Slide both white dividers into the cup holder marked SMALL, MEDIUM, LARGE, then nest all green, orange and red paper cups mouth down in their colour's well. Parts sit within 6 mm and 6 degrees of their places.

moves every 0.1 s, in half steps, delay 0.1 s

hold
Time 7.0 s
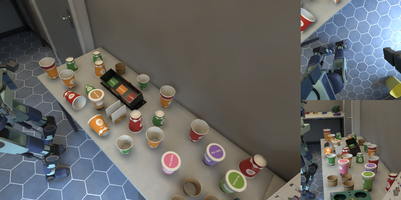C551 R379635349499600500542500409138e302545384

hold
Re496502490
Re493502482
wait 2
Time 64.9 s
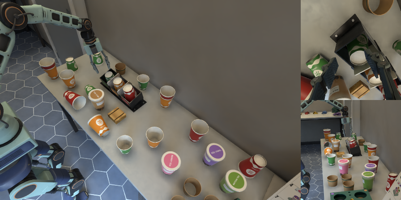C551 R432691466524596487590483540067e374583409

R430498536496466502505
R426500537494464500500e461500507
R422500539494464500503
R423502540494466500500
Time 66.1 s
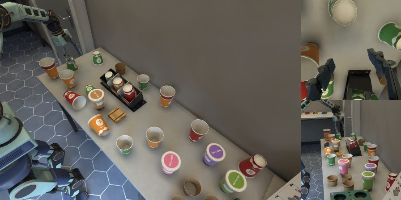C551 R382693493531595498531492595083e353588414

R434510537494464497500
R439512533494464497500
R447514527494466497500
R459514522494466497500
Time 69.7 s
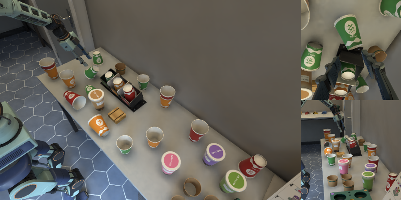C551 R404686478541591506512488599054e355573404

R465516522494492500500
hold
hold
hold
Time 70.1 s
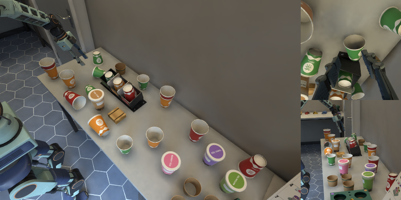C551 R400688481541591505508490599054e355575405

R499502501
hold
hold
hold
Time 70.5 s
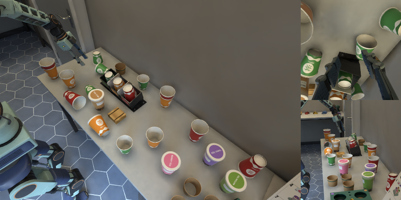C551 R400688481541591505508490599054e355575406

hold
hold
hold
hold
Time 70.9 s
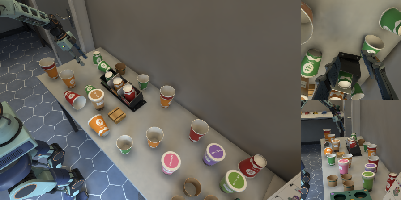C551 R400688481541591505508490599054e355575406

hold
hold
hold
hold
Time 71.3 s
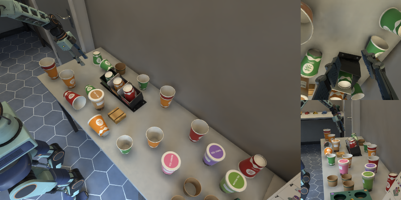C551 R400688481541591505508490599054e355575406

hold
hold
hold
hold
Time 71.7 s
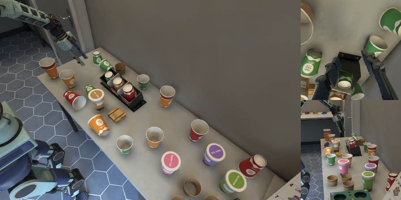C551 R400688481541591505508490599054e355575406

R502492504500494500500
R500486511500488497503
R504488531498478496500
R504494554500468494511
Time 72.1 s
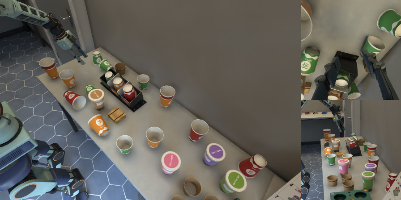C551 R400686483541591508502491600057e355575405

R509504572500464492500
R508510582500462492515
R509518589500464492500
R512522592501464490512
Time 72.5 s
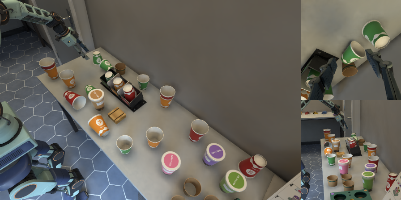C551 R402687499543589518474493596077e358581410

R512526589501464487500
R509530589500462486500
R510532576500464486500
R511534563501468487500
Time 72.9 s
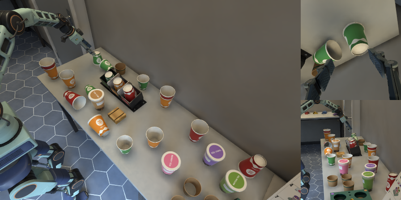C551 R405694520544585530446499584084e362599420

R509532539503476489500
R506526520503486494500
R503514506
hold
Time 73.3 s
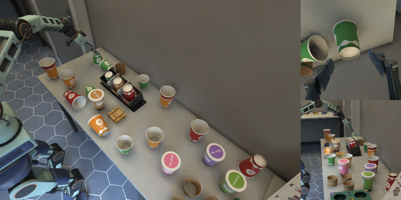C551 R406700526544582535437501577084e363605422

hold
hold
R504516501
R507532504
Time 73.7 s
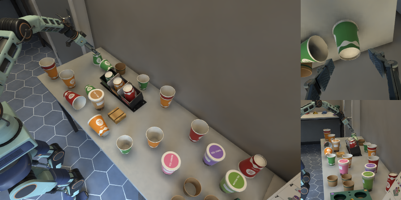C551 R406700525544582536437501577084e363604422

R510542507
R512540508501500499500
R509530505
R504520504500500500469
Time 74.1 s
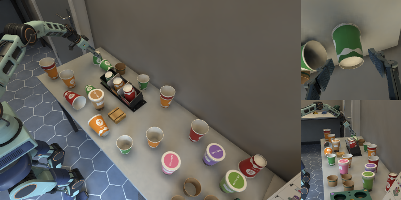C551 R409709527545582536437501578084e365612424

R503508503
R500506500
hold
hold
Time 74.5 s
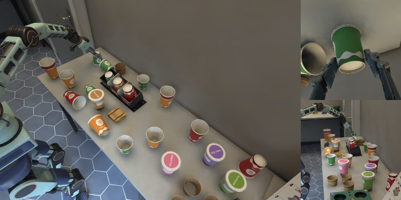C551 R409711527545582536437501578062e365614424

hold
hold
hold
hold
